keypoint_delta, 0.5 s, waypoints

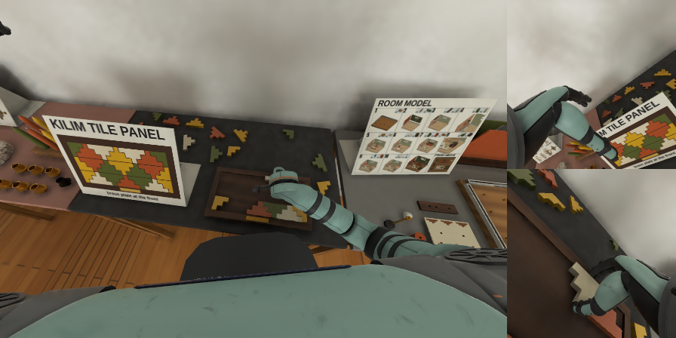R 91 596 293, 0 100 -1, 17 1 99, 48, tips 13 8 105, 18 69 105, 4 69 105. L -397 116 278, 0 100 0, 8 0 -100, 81, tips 13 10 103, 18 -89 104, 3 -90 105. Base. Head -5 56. Camera 630, 0 86 51, 100 -1 0

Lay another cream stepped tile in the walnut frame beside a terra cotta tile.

R503484502495500486504500513t500492499i500510500m500509500 L500500501500500499500501499 B500500500
